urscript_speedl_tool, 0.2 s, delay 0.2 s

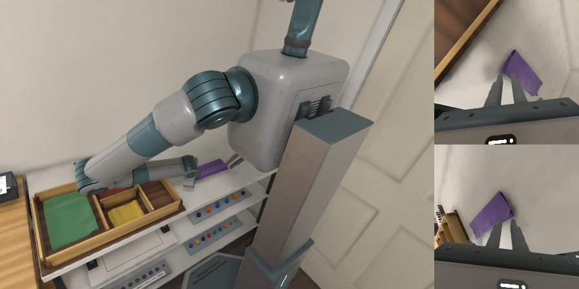R 171 816 1024, -58 81 4, 81 58 -13, 22. L -18 815 882, 10 80 59, 5 -59 80, 22. Base. Camera 855, 7 56 83, 99 -12 0

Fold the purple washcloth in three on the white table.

speedl(in_tool([-0.026, 0.009, -0.040, -0.26, 0.38, -0.01]), a=5) # right
rq_move(211) # right
speedl(in_tool([-0.030, -0.007, -0.036, 0.20, 0.23, -0.03]), a=5) # left
rq_move(211) # left
set_base([0.000, 0.000, 0.00])
